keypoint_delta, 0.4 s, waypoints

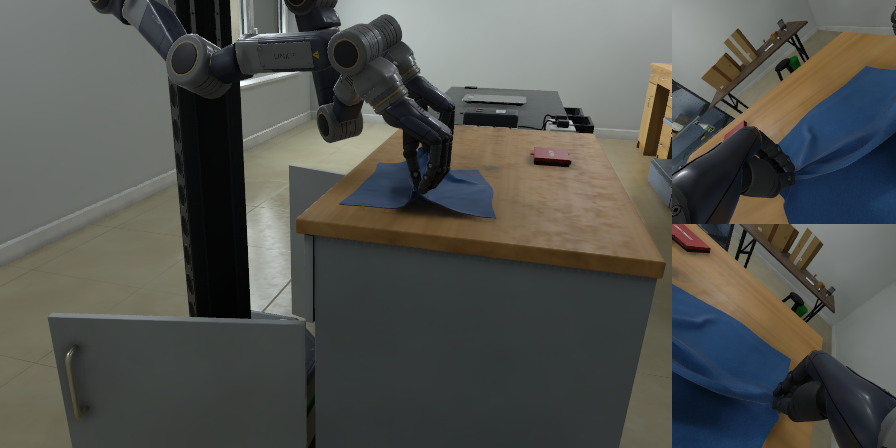R 146 255 884, 1 100 -1, 97 -1 -25, 0, tips 15 38 126, 22 50 125, 3 48 125, -13 47 121, -28 49 109. L 193 246 1117, 1 100 0, -97 1 25, 0, tips 15 -39 125, 22 -52 126, 4 -51 125, -13 -47 122, -27 -49 109. Camera 1151, 0 35 94, 100 -1 0

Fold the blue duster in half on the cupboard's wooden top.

R498487502500500500500500500t501513496i499494497m500498499r500500500l500500500 L504495498t501488496i499508497m500502500r500500500l500500500
